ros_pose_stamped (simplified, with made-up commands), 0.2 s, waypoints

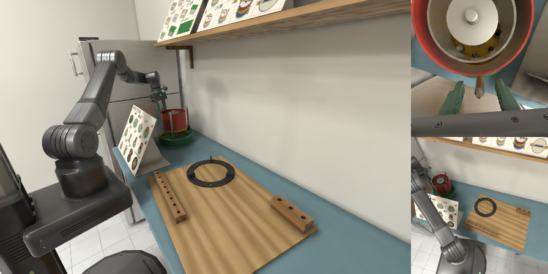R 641 384 201, 4 -17 -98, -97 -24 0, 49. Base. Camera -14 -732 520, 63 67 -39, 72 -70 -4
pose: {position: {x: 0.6413, y: 0.3835, z: 0.2009}, orientation: {x: 0.784, y: -0.614, z: 0.069, w: 0.055}}
gripper: {position: 0.0488}
base: {forward: 0.0000, left: 0.0000, turn_left: 0.000}

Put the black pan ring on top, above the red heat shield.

pose: {position: {x: 0.6411, y: 0.3841, z: 0.2082}, orientation: {x: 0.784, y: -0.614, z: 0.069, w: 0.055}}
